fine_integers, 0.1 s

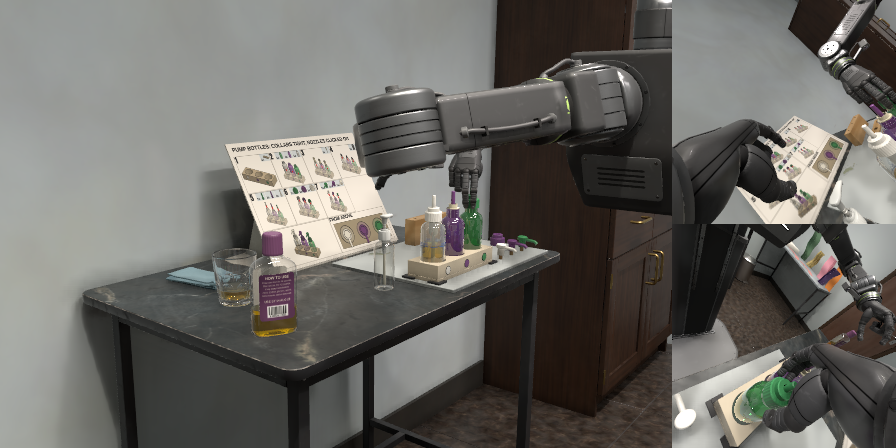R 441 -130 145, 1 -2 -100, -40 92 -2, 43, tips 12 11 104, 20 67 105, 5 67 105, -8 34 55, -18 33 49. L 475 140 222, 48 -43 -77, -57 52 -64, 25, tips 6 -21 104, 17 -79 105, 5 -37 53, -9 -36 47, -17 -35 42. Base. Camera -310 1153 397, 65 -73 -20, -75 -66 -1
44140,-12987,14514,-6374,30728,-291,4297,1227,1127,10441,2030,6682,10548,540,6685,10531,-830,3391,5521,-1824,3311,4948,47465,14013,22175,-10997,24830,-8982,2454,592,-2080,10414,1741,-7852,10481,500,-3735,5259,-874,-3595,4703,-1747,-3499,4241,0,0,0

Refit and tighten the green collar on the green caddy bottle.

44033,-12842,14635,-13396,28443,-33,4304,1212,1147,10446,2031,6672,10549,541,6690,10527,-833,3362,5529,-1741,3314,5019,47467,14061,22156,-10998,24833,-9008,2460,601,-2091,10414,1745,-7842,10482,501,-3737,5253,-902,-3518,4679,-1794,-3498,4237,-5,-3,-2
